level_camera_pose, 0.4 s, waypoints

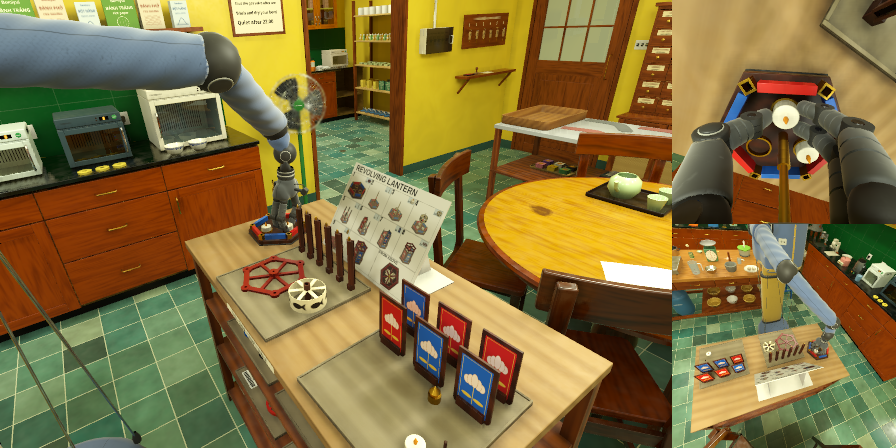R -205 634 1269, -7 100 2, -49 -2 -87, 28, tips 0 -26 176, 15 26 178, -15 23 178. Base. Camera 679, -2 45 89, 100 5 0
R449659567493600502451498413028t500500500i500500500m500500500 B500500500

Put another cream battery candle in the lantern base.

R449659567493600502451498413031t500498500i500502500m500502500
